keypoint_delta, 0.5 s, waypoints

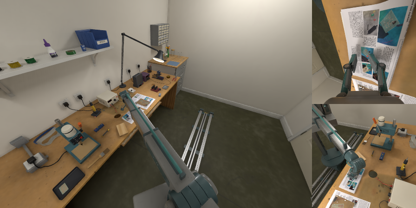R -235 796 768, 31 93 -18, -80 36 48, 39. Base. Camera 816, 0 66 76, 100 0 0

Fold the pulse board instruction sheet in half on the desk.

R481505511479510513522491488 B500500500
